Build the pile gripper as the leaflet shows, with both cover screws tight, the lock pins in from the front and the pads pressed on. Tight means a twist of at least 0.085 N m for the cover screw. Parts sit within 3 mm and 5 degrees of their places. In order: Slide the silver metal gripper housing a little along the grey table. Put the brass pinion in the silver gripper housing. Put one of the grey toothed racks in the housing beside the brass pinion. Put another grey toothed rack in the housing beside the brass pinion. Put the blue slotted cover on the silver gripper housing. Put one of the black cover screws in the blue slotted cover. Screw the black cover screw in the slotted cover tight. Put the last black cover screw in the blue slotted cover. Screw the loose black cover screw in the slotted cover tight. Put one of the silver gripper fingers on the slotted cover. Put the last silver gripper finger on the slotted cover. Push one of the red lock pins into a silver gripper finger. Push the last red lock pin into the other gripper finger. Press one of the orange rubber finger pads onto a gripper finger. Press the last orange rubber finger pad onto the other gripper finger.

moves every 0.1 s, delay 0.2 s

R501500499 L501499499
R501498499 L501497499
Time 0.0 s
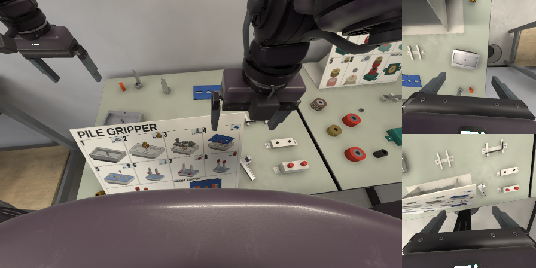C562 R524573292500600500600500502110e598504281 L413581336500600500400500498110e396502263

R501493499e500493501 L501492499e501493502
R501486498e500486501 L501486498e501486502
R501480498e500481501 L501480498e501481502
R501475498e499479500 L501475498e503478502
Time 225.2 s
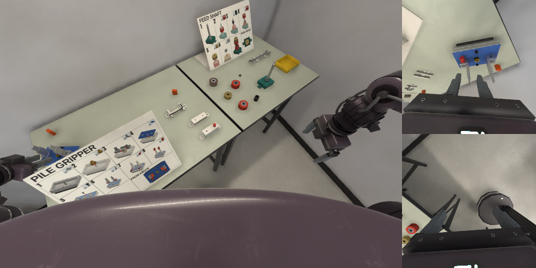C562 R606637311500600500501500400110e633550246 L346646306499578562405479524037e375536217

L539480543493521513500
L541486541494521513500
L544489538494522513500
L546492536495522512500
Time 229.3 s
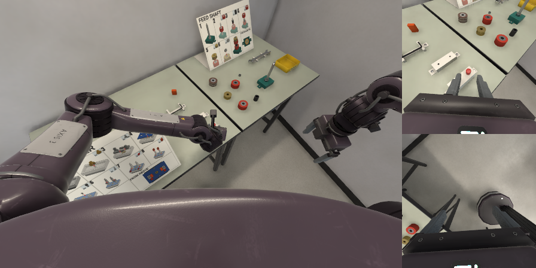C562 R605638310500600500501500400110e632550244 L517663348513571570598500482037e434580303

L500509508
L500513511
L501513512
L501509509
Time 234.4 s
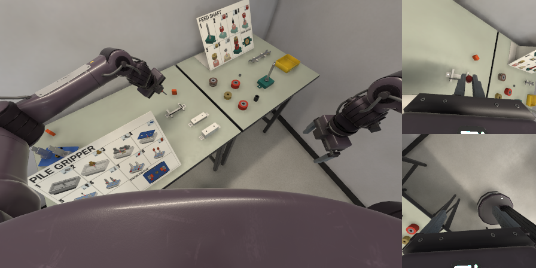C562 R606638310500600500501500400110e633551244 L447636381505585552557455569015e394571285

L443493474497480490500
L445494471498480489500
L446495469499480489500
L447496467499480490500
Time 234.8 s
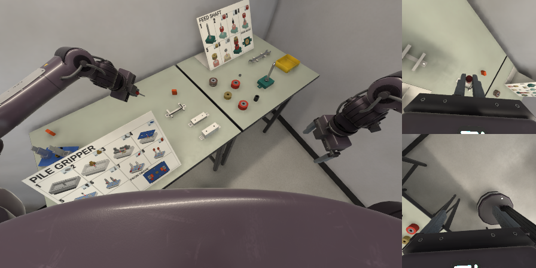C562 R606638310500600500501500400110e633551244 L422633371504587549525451584015e381568269

L448497466499480490500
L451498466500480489500
L452500465500480489500
L454501462501480489500
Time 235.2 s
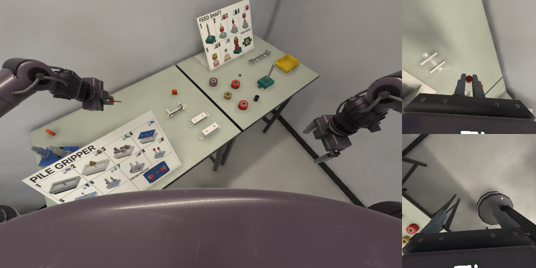C562 R606637310500600500501500400110e633550245 L399631357502587549491451587015e373560250

L455502459502480489500
L455503458502480489500
L454504458503481488500e503473465
L455506458503481488500e505479469
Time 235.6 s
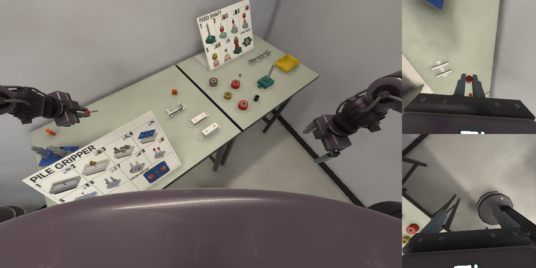C562 R606637311500600500501500400110e633550245 L379632340501586551457454578015e371545232

L455508459504480488500e507479474
L454510458504480488500e507482480
L455509460504481488500e505490484
L456512461505482488500
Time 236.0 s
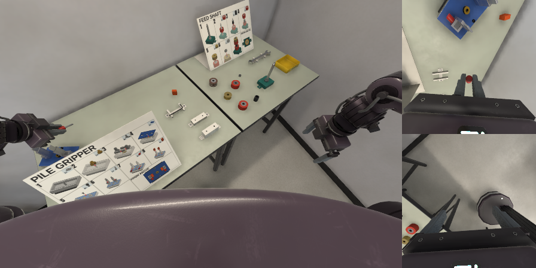C562 R606637311500600500501500400110e633550245 L359636322501583556428461558015e374535220

L457516461505482488500
L458519461505481487500
L460523463506481487500
L465533469506482487500
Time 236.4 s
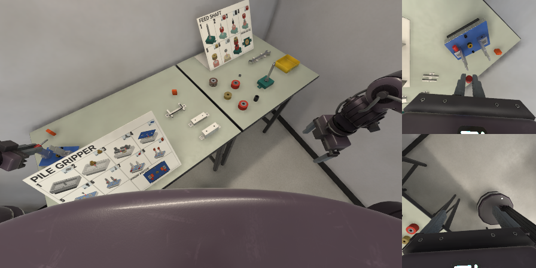C562 R606638311500600500501500400110e633550245 L339642305499579562409474532015e375536217

L470540478506483487500
L481538493505486489500
L491531506504490492500
L499521509503493495500
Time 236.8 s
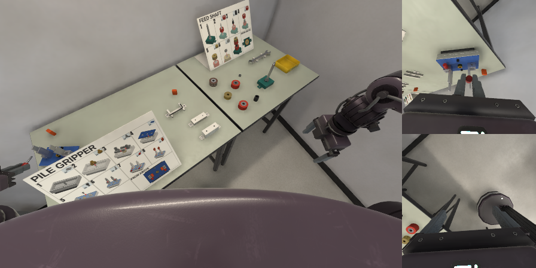C562 R606638311500600500501500400110e633550246 L325657294498573568400492505015e371549226

L503512507502495497500
L503505501501497498500
hold
hold
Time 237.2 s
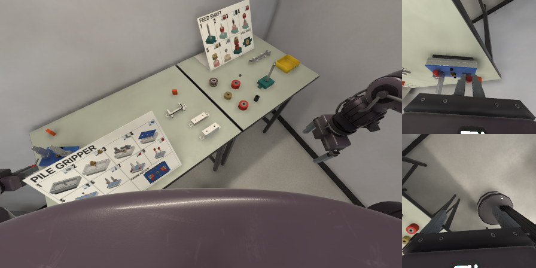C562 R606638311500600500501500400110e633550245 L324666297497571570400500496015e371556236

hold
hold
hold
L502499500
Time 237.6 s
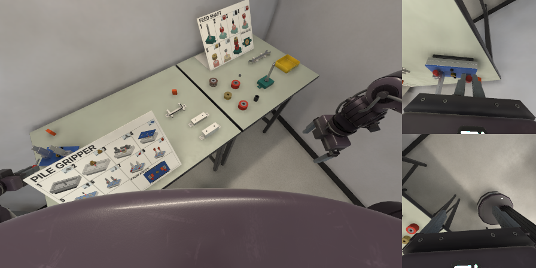C562 R606638311500600500501500400110e633550246 L324666297497571571400500495015e371556237

L503499500
hold
hold
hold
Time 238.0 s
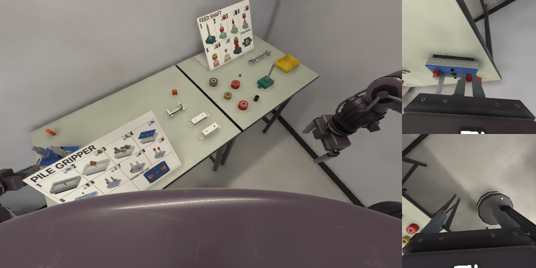C562 R606638311500600500501500400110e633550245 L324666297497571571400500495015e371556236

L501501500
L501504500
L501507500
L501508500
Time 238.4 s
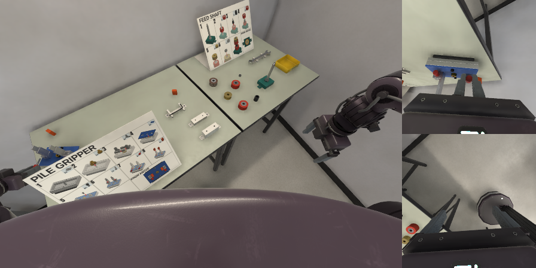C562 R606638311500600500501500400110e633550245 L324667297497571571400500495015e371557238

L501507500
L502505500
Le501505500
L501500500e499504498
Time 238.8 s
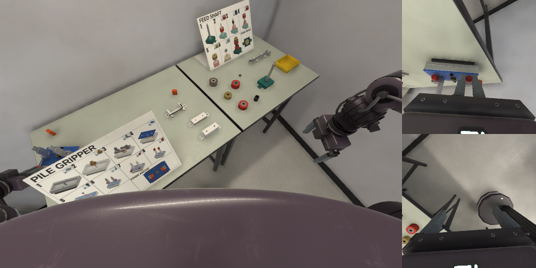C562 R606638311500600500501500400110e633550245 L325670297497571570400500495015e372561242

L500500499e499504498
hold
hold
L501499499
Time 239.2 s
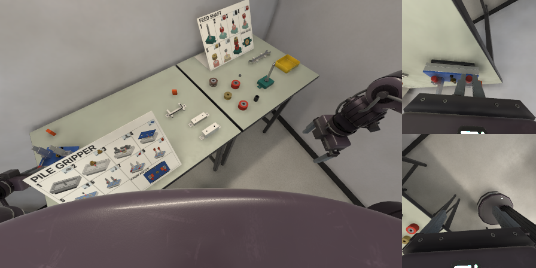C562 R606638311500600500501500400110e633550245 L325671298497571571400500495015e372562241

hold
hold
hold
hold
hold
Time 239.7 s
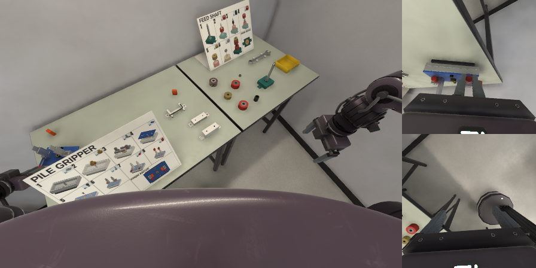C562 R606638311500600500501500400110e633550245 L325671298497571571400500495015e372561241

L500499498
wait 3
L501499502500501500500
L501500504
L501500504
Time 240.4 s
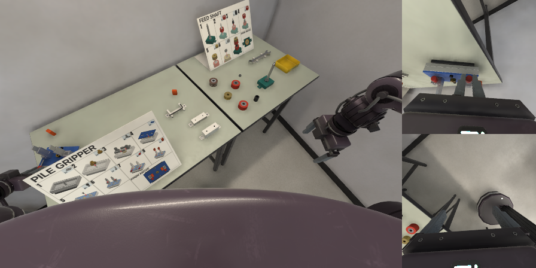C562 R606638311500600500501500400110e633550245 L324671297497571571400500495015e372562241

L500500503
L499500503e500503499
L499500502
L500499502
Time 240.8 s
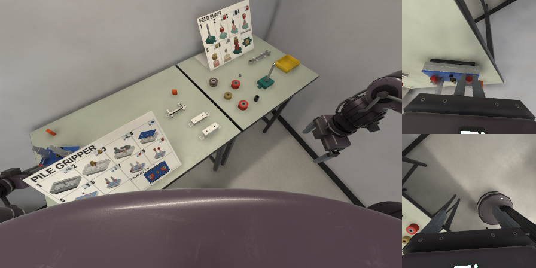C562 R606638311500600500501500400110e633550245 L324671300497571570400500496015e372563242

L501498505
hold
hold
hold
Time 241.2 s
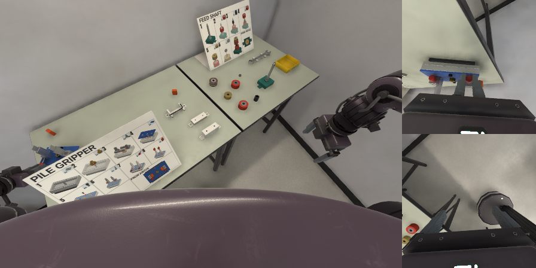C562 R606637311500600500501500400110e633550246 L324671302497571570400500496015e372562242

hold
hold
hold
L500499502
L500499506
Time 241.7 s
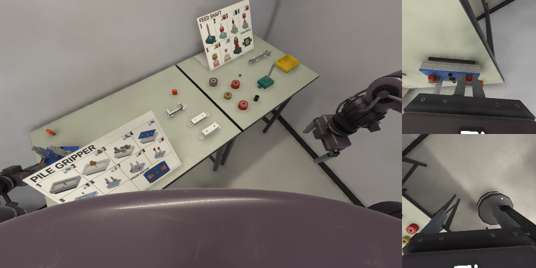C562 R606637311500600500501500400110e633550245 L324671302497571570400500496015e372562242

L501499508
L501499508e500501498
L501499508
L500499506
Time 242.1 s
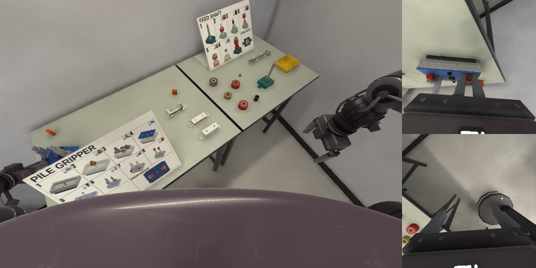C562 R606638311500600500501500400110e633550245 L324671305497571571400500496015e372563242

L501499506
L501499504
L501499502
hold
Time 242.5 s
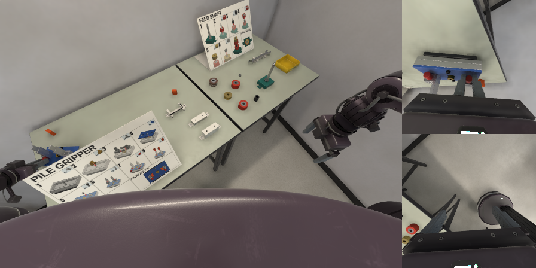C562 R606638311500600500501500400110e633550245 L324671307497571570400500496015e372563242

hold
hold
L500498500501500500519
hold
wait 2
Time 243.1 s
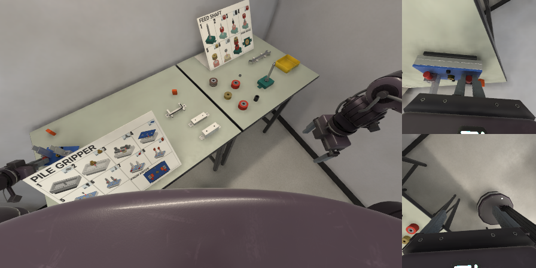C562 R606638311500600500501500400110e633550245 L324671307497571571400500496015e372564242

hold
L501500499
hold
hold
